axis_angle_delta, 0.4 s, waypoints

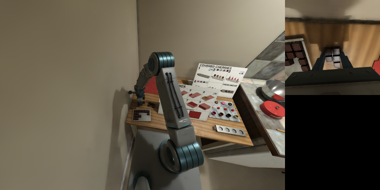R 476 251 20, -1 0 -100, 100 8 -1, 45. Base. Head 8 54. Camera -4 161 816, 58 8 -81, 14 -99 0

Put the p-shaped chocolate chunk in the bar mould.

position: 0.0 0.0 2.0; rotation: 0.52 -0.77 -0.38 0.3; gripper: 4.1
base: 0.0 0.0 0.0
